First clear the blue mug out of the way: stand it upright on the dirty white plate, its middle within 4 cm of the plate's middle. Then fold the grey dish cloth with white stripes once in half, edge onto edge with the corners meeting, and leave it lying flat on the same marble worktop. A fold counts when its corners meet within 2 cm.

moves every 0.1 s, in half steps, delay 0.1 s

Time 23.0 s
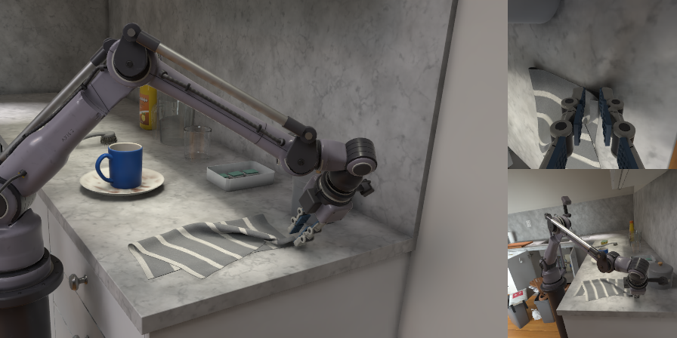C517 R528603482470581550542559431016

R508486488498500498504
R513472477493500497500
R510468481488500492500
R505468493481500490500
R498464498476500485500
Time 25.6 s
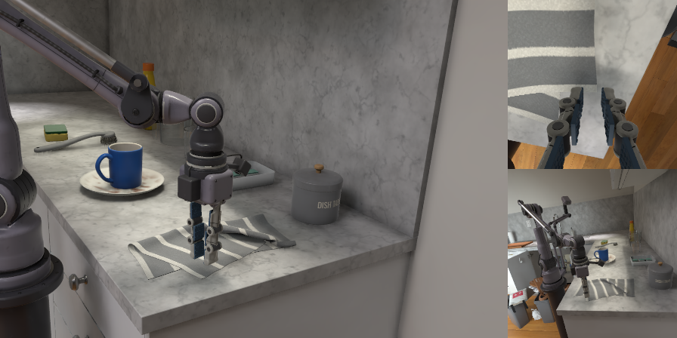C517 R485601448500600500576500435020

R498526502500496500500
R498522502
R500516500500500500497
R498508500
R497506503500500500493
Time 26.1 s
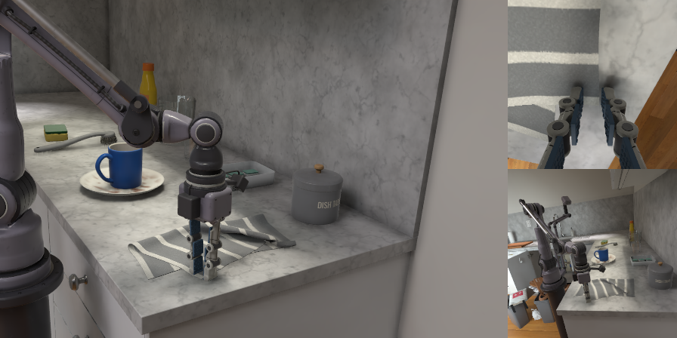C517 R485606449500600500577500437017

R497506503
R497506503500500500494
R495506503500500500494
R495504503
R495504503500500498495
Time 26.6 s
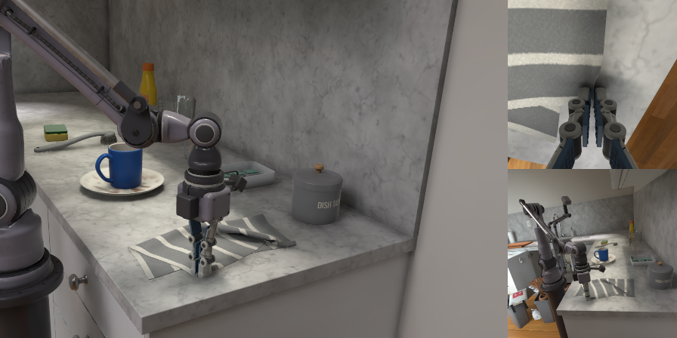C517 R484607450500600500578500437003

R497506503
hold
hold
R491484504502504502500
R483462508503508503500
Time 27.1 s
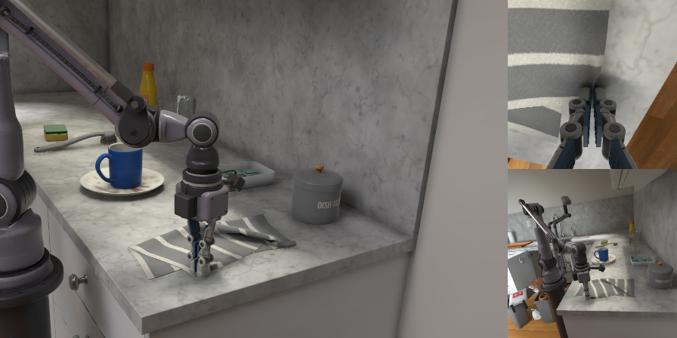C517 R483606450500600500577500437002

R477446509503510505500
R473440510506512507500
R467450507510518508500
R460464507515522511500
R458484503515524513500
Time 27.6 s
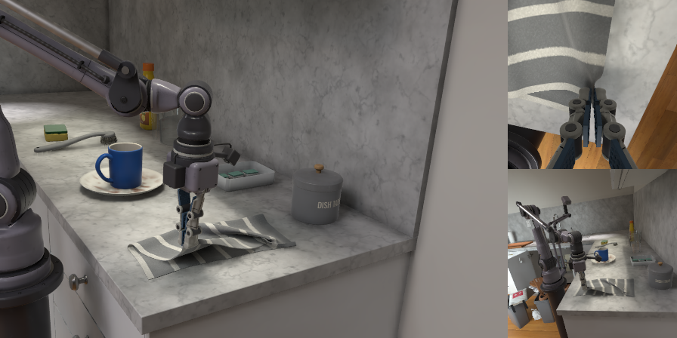C517 R477594452495600505570507429002

R457500499518524515500
R461512492520522516500
R468520486522518516500
R479526486519514514500
R487524486517510511500
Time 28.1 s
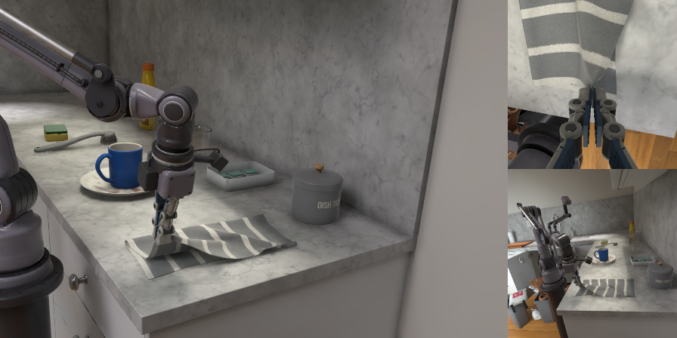C517 R466594451485596525552529419002

R494514491510504508500
R497504497
hold
hold
hold
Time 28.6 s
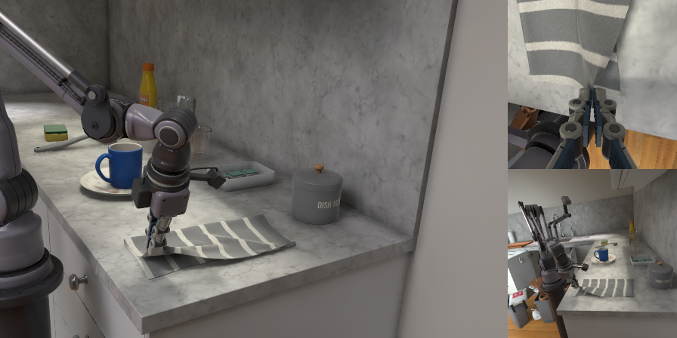C517 R464597450481593533546538420002

R502502500
R502510491502502502500
R502518483507502503500
R504522481509500504500
R504524481508500507500
R504522481508500507500
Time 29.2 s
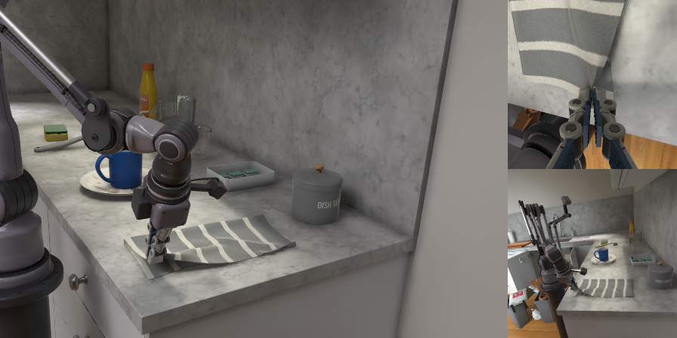C517 R465601447480591537545542421002

R502518483507500505513
R502508489
R501498496500502500509
hold
hold
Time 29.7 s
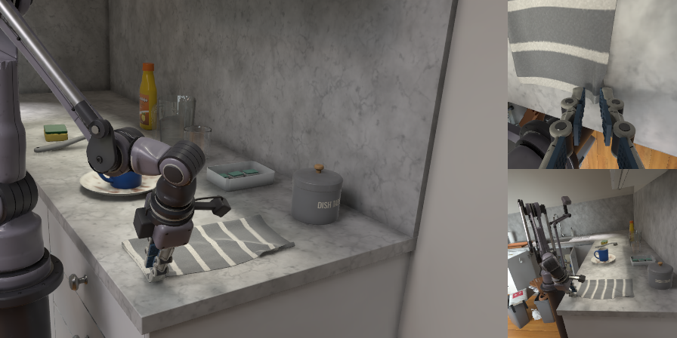C517 R466604443477588541543547423016

hold
R506488490498498498503
R512476479493500497504
R510474481489500494500
R506472490486500491500
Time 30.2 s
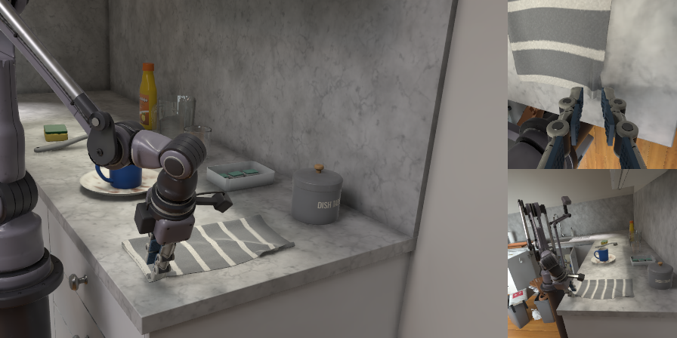C517 R467601441478589539544545422020

R500466498481500488500
R498462502477500487509
R500456500472500486500
R501452494472500484539
R502450489474500485500
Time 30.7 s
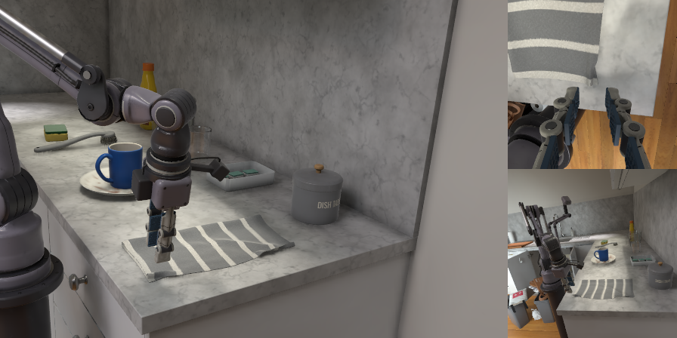C517 R468590440490598517548520415033

R503450485477500487540
R505460485481500490521
R504474489488500492500
R501486494
R500496498498500498500
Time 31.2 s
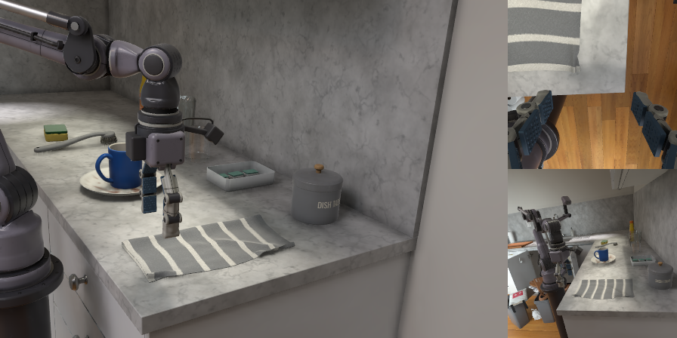C517 R468579436500600500549500413085

hold
hold
R500500500
hold
hold
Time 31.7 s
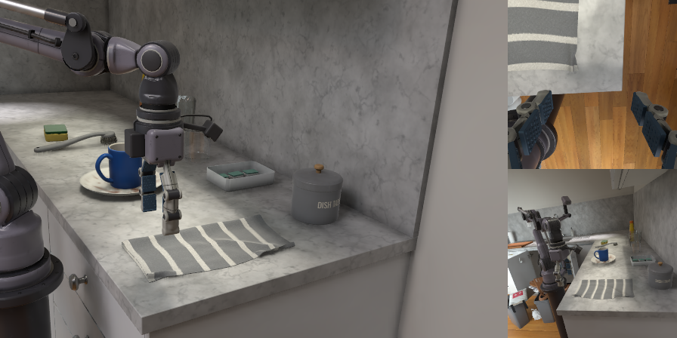C517 R468579436500600500549500413085

hold
hold
hold
hold
hold
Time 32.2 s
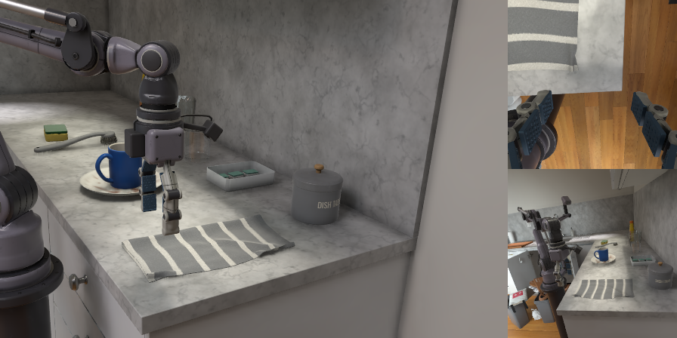C517 R468579436500600500549500413085

done
